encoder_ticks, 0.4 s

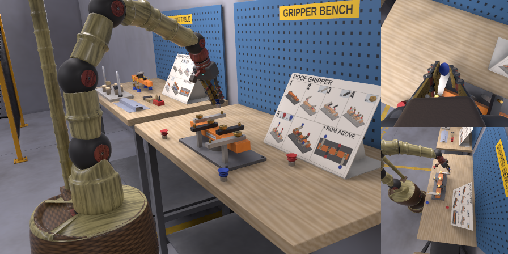R joints -24 0 26 89 0 38 -1, 629 263 164, 40 18 -90, 41 -91 0, 25. Torso joints 80. Base. Camera -117 -1114 521, 39 88 -29, 90 -43 -8
1780,2049,2347,3063,2052,2481,2041,25,80,0,0,2048

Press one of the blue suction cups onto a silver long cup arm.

1791,2057,2346,3055,2047,2482,2050,20,80,0,0,2048
